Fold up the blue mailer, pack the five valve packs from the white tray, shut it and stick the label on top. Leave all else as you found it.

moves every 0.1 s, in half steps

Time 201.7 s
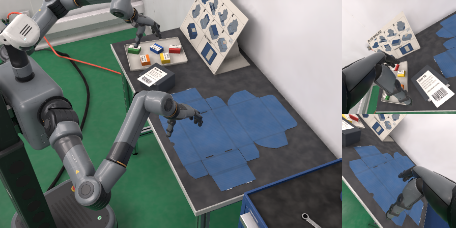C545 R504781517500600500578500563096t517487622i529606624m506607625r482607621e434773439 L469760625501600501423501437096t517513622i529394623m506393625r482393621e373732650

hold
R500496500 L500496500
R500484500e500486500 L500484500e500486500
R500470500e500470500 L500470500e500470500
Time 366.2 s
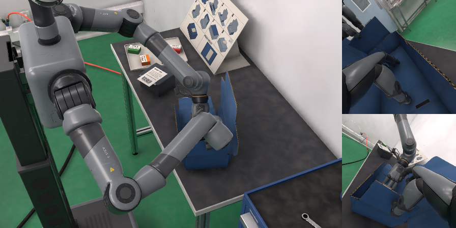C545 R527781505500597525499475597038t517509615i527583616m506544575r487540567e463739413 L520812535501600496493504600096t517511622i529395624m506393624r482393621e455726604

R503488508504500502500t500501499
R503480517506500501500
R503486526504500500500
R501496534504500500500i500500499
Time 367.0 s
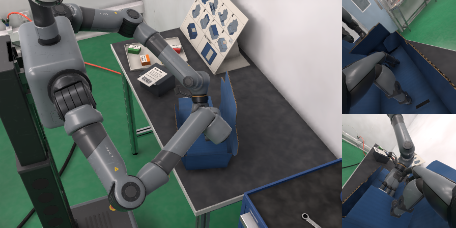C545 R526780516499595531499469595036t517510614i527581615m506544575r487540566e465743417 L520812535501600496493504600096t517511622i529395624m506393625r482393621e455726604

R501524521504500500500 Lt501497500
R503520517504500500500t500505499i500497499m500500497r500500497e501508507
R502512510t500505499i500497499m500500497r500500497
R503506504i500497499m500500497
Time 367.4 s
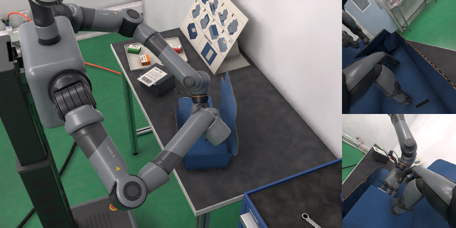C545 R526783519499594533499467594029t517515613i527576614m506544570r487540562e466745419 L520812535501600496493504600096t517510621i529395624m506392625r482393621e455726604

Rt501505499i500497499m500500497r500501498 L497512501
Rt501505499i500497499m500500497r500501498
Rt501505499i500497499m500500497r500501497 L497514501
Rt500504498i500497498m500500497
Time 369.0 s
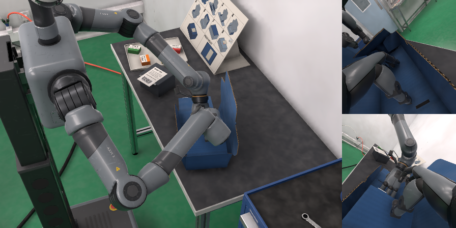C545 R526783519499594533499467594035t517510611i527580612m506544575r487540566e466745419 L520812534501600496493504600096t517511622i529395624m506393624r482393621e455726604

hold
Rt500502500
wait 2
R502502501t500501500
Lt501497501
Lm500501501
Rt500502499i500499499
R502510501504500500500i500499500 Lt500497500
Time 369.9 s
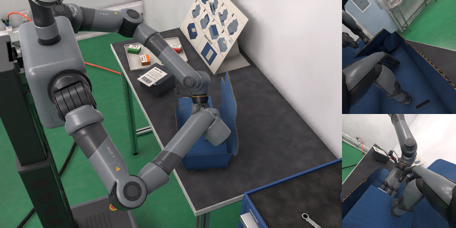C545 R526783519499594533499467594033t517512611i527580612m506544575r487540566e466745419 L520812534501600496493504600096t517511622i529395624m506393625r482393621e455726604

R501520498509498500500t501506500i500494499m500500498r500500499
R503524490511498501500t501512499i499489497m500500497r500500497
R504524484509498500500t501516497i499484494 Lt501497501
R504526479t501515493i499485492m500500497r500500497
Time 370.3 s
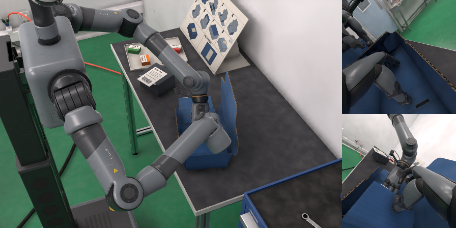C545 R526787517499592540497460592016t518524609i526569609m506544572r487540564e463748420 L520812535501600496493504600096t517510621i529395624m506393625r482393621e455726604

R505526478499500502500t501515493i499486493m500500497r500500497
R505522478490500502500t500493499i501507503m500499500r500500499
R504520479480500499500t499487504i501510505m500500504r500500504
R501522480470498498500t498483505i501511505
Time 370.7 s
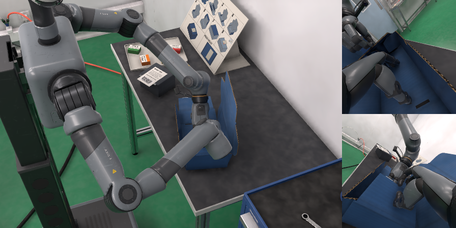C545 R527792512499594533497467594011t518527605i526566607m506544572r487540563e463746418 L520812535501600496493504600096t517511622i529395624m506393625r482393621e455726604

R499522479465496498500t499494503i500506503m500500503
R500518482462498499500t500498501
R501516489462500499500t500502500i500498500
R502512496474500498500t500505498i499494498m500500497r500500498 Lm500501500
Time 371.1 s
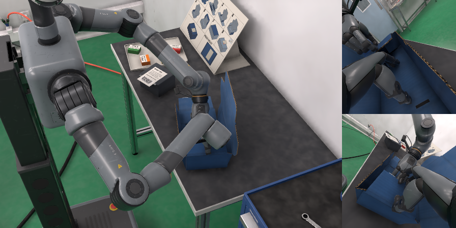C545 R526795508500600507495493600019t517521608i526571609m506544575r487540566e468741418 L520812535501600496493504600096t517510622i529395624m506393625r482393621e455726604

Rt500507498i499492498r500500497
R501504498496500500500t500499500i500501501m500500499r500500499
Rt500498501m500500502r500500502
R503504499i500506503
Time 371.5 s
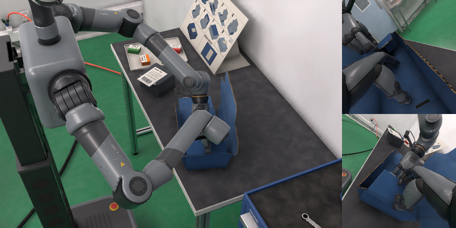C545 R526796507500600502496498600015t517524607i526567607m506544573r487540565e469741419 L520812535501600496493504600096t517510622i529395624m506393624r482393621e455726604

Ri500505503m500500502
hold
Lm500501501
Ri500503502
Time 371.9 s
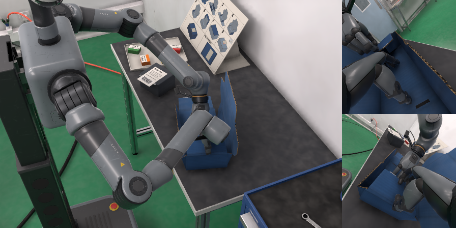C545 R526796507500600502496498600017t517523607i526569609m506544575r487540567e469741418 L520812535501600496493504600096t517510622i529395624m506393624r482393621e455726604

hold
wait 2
Lt500497500
hold
Lt500497501
